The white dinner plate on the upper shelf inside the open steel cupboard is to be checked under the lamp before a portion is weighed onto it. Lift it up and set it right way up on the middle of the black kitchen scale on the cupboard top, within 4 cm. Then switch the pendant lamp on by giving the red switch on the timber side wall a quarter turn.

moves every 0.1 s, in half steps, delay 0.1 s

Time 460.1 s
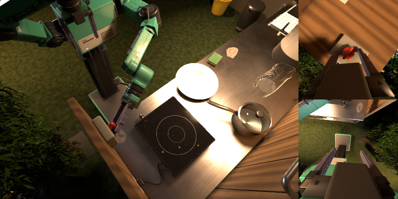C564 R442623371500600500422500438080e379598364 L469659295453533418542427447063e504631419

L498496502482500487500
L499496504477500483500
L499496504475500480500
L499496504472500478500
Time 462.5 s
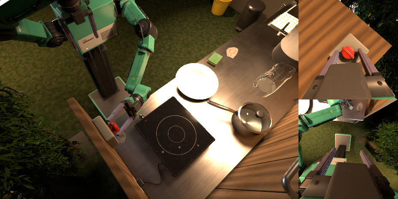C564 R442623371500600500422500438080e379597364 L469658296454468417458425552063e500645414

hold
hold
L501498504
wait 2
L501500504
hold
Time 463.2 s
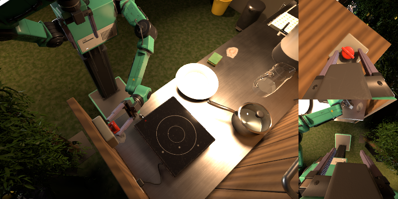C564 R442623371500600500422500438080e379597364 L469657296454467418457427553063e499646413

hold
L498498502500500500460
L498498502500500500460
L499498504500500500460
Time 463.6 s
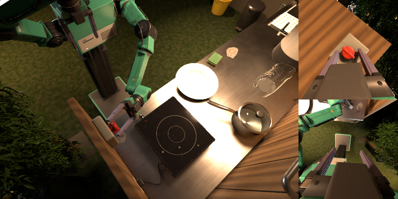C564 R442623371500600500422500438080e379597364 L469658295454467418457427553051e499647413

L501498504500500500490
L501498504500500500490
L501498504500500500490
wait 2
L501498504505500503500
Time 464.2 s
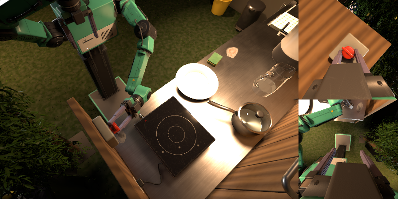C564 R442623371500600500422500438080e379597364 L469658295453467418457427553039e499647413

L501498504509500509500
L501498504514500510500
L501500504516500514500
L501500504519500515500
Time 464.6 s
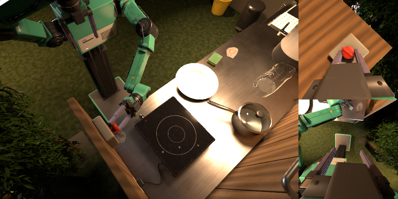C564 R442623371500600500422500438080e379597364 L469658295456471415462420547039e500645414

L501498504521500517500e509480505
L501498504523500517500
L503498504525500518500
L502498502525500518500
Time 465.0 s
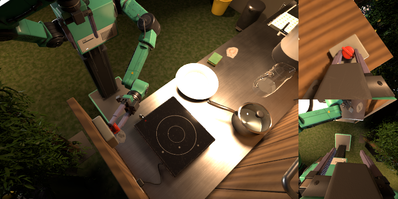C564 R442623371500600500422500438080e379598364 L469658295459480411474409533039e503640416

L500498502523500519500
L500498502523500519500e501476504
L502498502525500518500
L502498502525500518500
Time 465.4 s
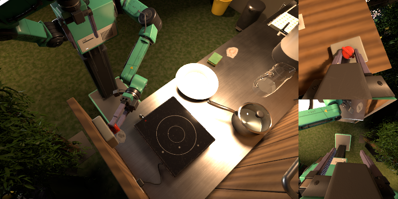C564 R442623371500600500422500438080e379598364 L469658295462491408488402515039e504635418

L500498502525500518500
L500496502523500519500
L502496502523500519500
L502496502523500519500
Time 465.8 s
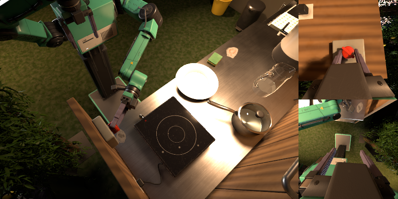C564 R442623371500600500422500438080e379598364 L469658295462503408504400495039e505631419

L502496502523500519500
L502496502525500518500
L502496502523500519500
L502496502523500517500
